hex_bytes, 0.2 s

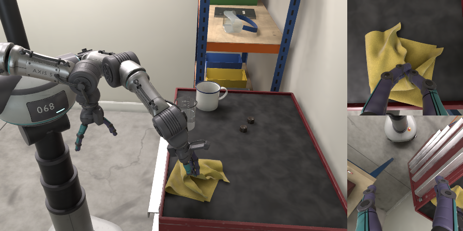R -189 483 586, 0 100 0, 76 0 65, 83, tips 0 -50 96, 8 49 97, -8 49 97. L 60 570 562, 38 92 2, -23 11 -97, 0, tips 0 4 97, 8 3 97, -8 -3 98. Camera 1573, 0 57 82, 100 -1 0

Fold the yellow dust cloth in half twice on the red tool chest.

8008008008008008000008008008008008008008008008007FB7FE7F1800800800FFF800800800800800800800800800
